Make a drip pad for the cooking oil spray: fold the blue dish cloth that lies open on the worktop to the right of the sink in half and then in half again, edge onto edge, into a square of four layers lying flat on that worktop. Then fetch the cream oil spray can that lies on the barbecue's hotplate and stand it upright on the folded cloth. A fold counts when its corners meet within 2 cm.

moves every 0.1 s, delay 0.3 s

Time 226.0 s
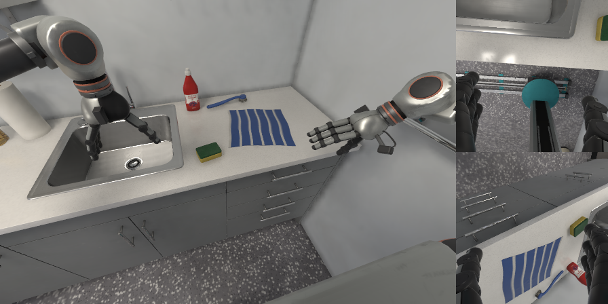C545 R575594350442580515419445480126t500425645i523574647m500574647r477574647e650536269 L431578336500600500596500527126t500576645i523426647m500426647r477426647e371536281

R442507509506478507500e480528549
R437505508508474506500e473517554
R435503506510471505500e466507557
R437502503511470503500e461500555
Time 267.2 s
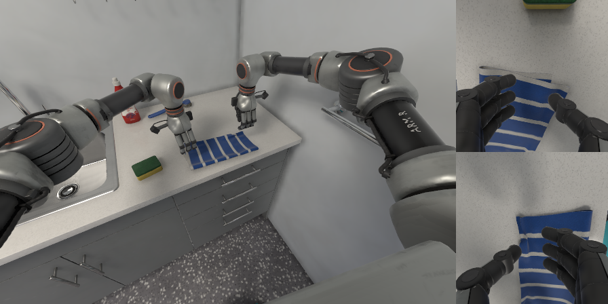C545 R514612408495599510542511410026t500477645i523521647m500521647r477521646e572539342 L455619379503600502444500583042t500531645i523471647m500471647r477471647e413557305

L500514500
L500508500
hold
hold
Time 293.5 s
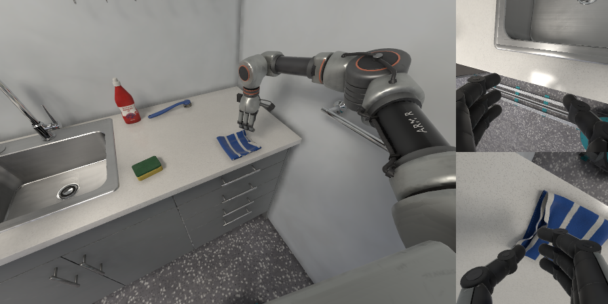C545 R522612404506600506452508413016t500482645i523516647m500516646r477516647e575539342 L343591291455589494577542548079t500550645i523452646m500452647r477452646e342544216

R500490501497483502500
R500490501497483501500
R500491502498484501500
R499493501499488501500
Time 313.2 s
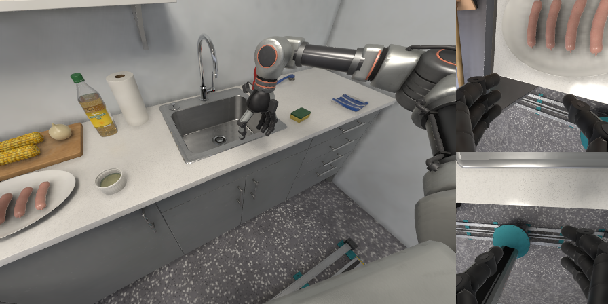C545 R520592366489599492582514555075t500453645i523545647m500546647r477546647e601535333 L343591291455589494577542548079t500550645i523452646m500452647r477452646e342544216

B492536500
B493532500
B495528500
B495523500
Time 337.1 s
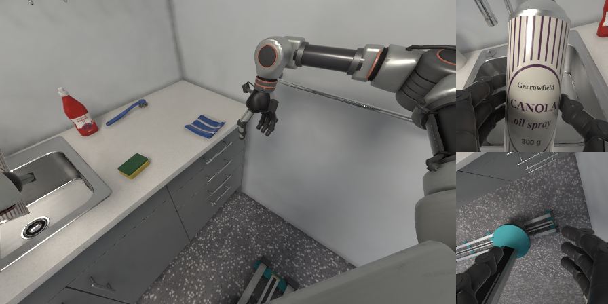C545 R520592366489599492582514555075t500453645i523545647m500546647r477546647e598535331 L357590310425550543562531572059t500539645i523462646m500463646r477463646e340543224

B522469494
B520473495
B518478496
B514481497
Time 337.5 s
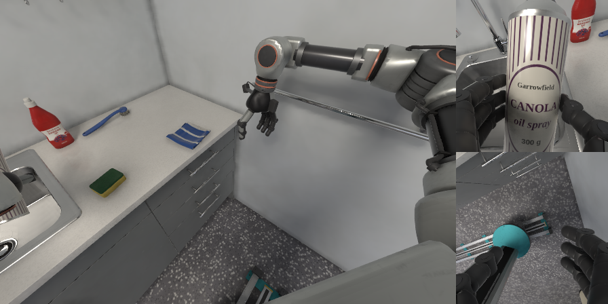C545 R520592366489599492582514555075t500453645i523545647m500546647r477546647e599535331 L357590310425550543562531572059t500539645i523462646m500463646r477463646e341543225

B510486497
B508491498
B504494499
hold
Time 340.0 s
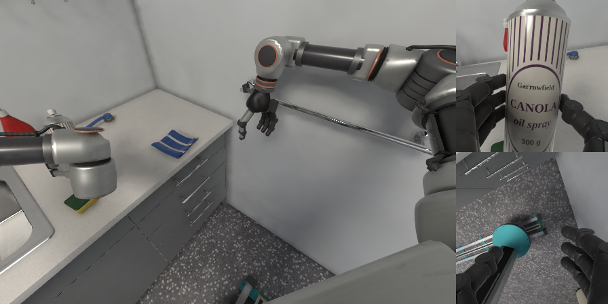C545 R520592366489599492582514555075t500453645i523545647m500546647r477546647e601535333 L387592342426528561567518572059t500539645i523462646m500463646r477463646e365534274

L537502537509504503500e551500529
L537502536509504503500e550504525
L536502536509504503500e550508522
L536501537509504504500e544514518
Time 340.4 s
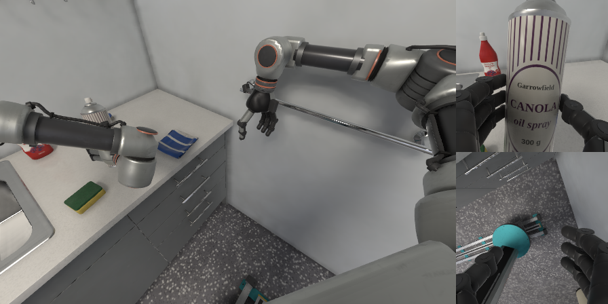C545 R520592366489599492582514555075t500453645i523545647m500546647r477546647e601535333 L404592359428514568570512571059t500539645i523462646m500463646r477463646e389528293

L537502537509504504500e539521515
L536503536509504503500e543521513
L534504536508504503500e547519510
L531510532507503503500
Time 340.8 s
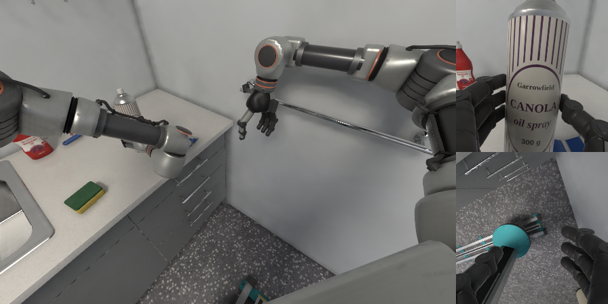C545 R520592366489599492582514555075t500453645i523545647m500546647r477546647e601535333 L420593376432499573573506568059t500539645i523462646m500463646r477463646e411532303

L526517526506503503500
L515525515504502502500
L504529506
L499527501
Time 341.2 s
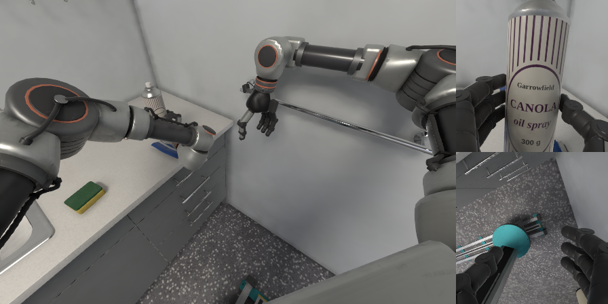C545 R520592366489599492582514555075t500453645i523545647m500546647r477546647e601535333 L434594390436487575576501565059t500539645i523462646m500463646r477463646e431542307

L499521499
L500512499
hold
hold
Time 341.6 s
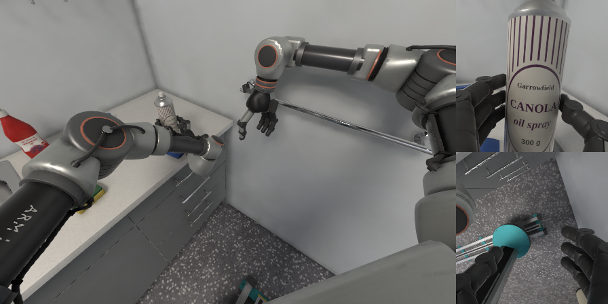C545 R520592366489599492582514555075t500453645i523545647m500546647r477546647e601535333 L440606396437482576577499564059t500539645i523462646m500463646r477463646e438556308

hold
hold
L499499500
L498499500
hold
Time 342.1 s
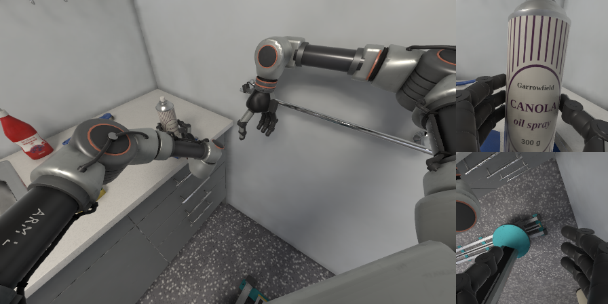C545 R520592366489599492582514555075t500453645i523545647m500546647r477546647e601535333 L440609396437482576577500564059t500539645i523462646m500463646r477463646e438559308

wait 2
L500500499
L500502499
L500504500
L501504500
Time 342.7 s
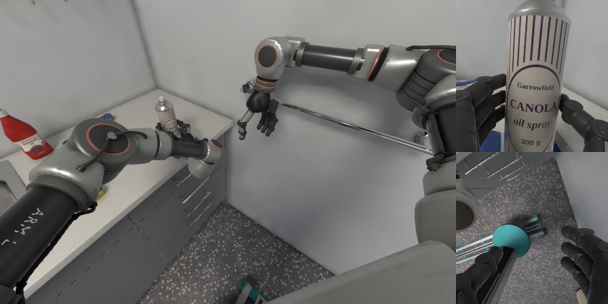C545 R520592366489599492582514555075t500453645i523545647m500546647r477546647e601535333 L439609396437482576577500564059t500539645i523462646m500463646r477463646e438559308

L501504500
L500504500
L499504500
L500499500
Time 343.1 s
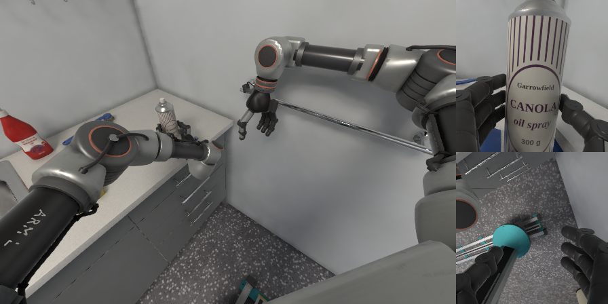C545 R520592366489599492582514555075t500453645i523545647m500546647r477546647e601535333 L439611396437482576577500564059t500539645i523462646m500463646r477463646e438560308

hold
L500500500
hold
hold
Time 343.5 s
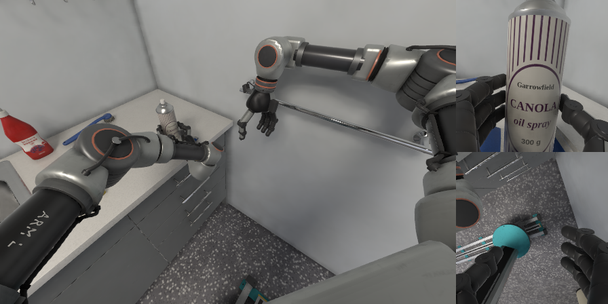C545 R520592366489599492582514555075t500453645i523545647m500546647r477546647e601535333 L439612396437482576577500564059t500539645i523462646m500463646r477463646e439561308

hold
Lt500480496i500512498m500511498r500512498
Lt500492500i500505500m500504500r500504500
Lt500501500i500499500m500499500r500499500
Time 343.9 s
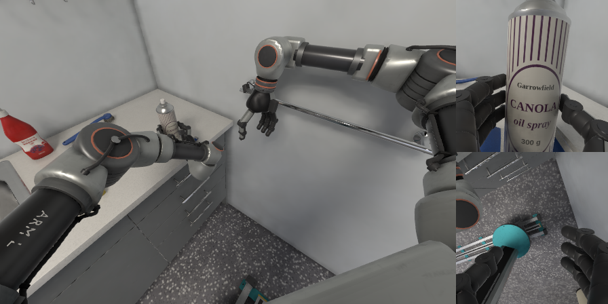C545 R520592366489599492582514555075t500453645i523545647m500546647r477546647e601535333 L439612396437482576577500564059t500539645i523462646m500463646r477463646e439561308

Lt500501500m500499500r500499500
Lt500501500i500498500m500498500r500498500
Lt500501500i500498500m500498500r500498500
Lt500504500i500495500m500495500r500495500
Lt500511500i500490500m500490500r500490500
Lt500512500i500489500m500489500r500489500
Lt500508500
hold
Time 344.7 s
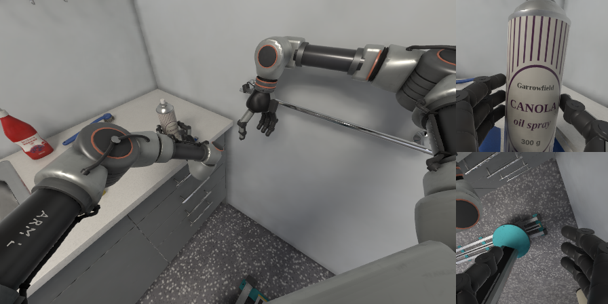C545 R520592366489599492582514555075t500453645i523545647m500546647r477546647e601535333 L439612396437482576577500564066t500543645i523459647m500459647r477459646e439561308

Li500499500r500498500
hold
hold
L500500499
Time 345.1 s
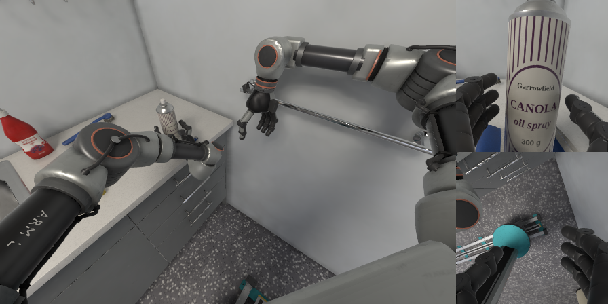C545 R520592366489599492582514555075t500453645i523545647m500546647r477546647e601535333 L439612396437482576577500564086t500553645i523448647m500449647r477449647e439561308

L506499492
L513498483
L519498478
R501500499 L521497475
L522492474
L522486474
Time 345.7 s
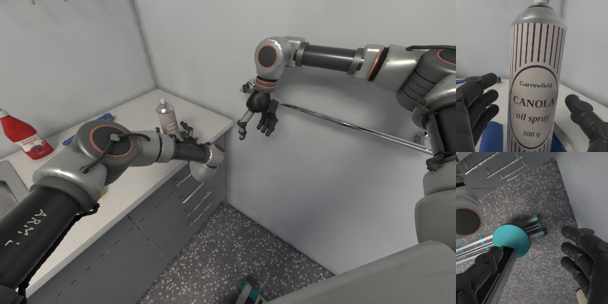C545 R520592366489599492582514555075t500453645i523545647m500546647r477546647e601535333 L442611392437482576577500563087t500553645i523448647m500448647r477448647e439559308

L521479475
L520473476
L516475481
L512481487
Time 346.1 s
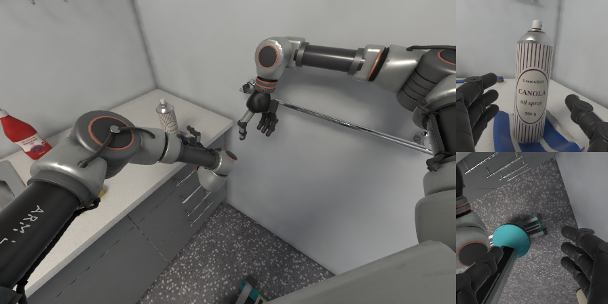C545 R520592366489599492582514555075t500453645i523545647m500546647r477546647e601535333 L451608381438483576577500563087t500553645i523448647m500448647r477448647e442553308

L507490493
hold
L500500500
hold
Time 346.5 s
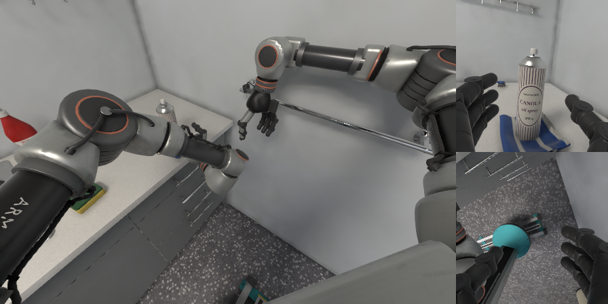C545 R520592366489599492582514555075t500453645i523545647m500546647r477546647e601535333 L458597373438483576577500563087t500553645i523448647m500448647r477448647e444544307

hold
hold
hold
hold
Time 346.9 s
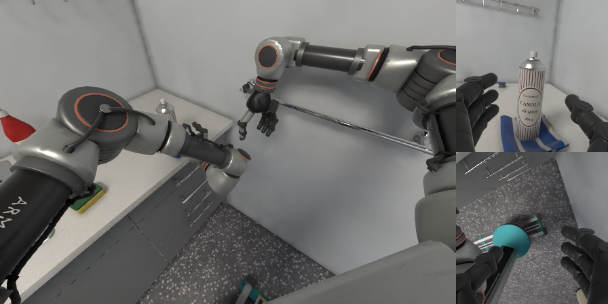C545 R520592366489599492582514555075t500453645i523545647m500546647r477546647e601535333 L459597372437482576577500564087t500553645i523448647m500448647r477448647e445544307

hold
hold
hold
hold
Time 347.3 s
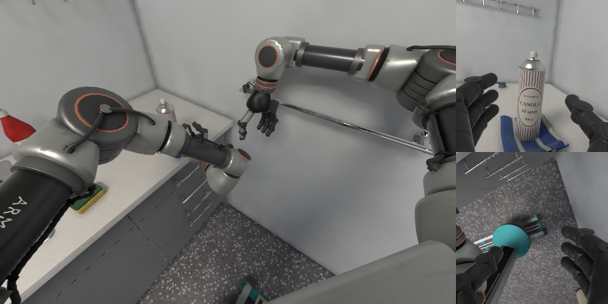C545 R520592366489599492582514555075t500453645i523545647m500546647r477546647e601535333 L459597372437482576577500564087t500553645i523448647m500448647r477448647e445544307

done
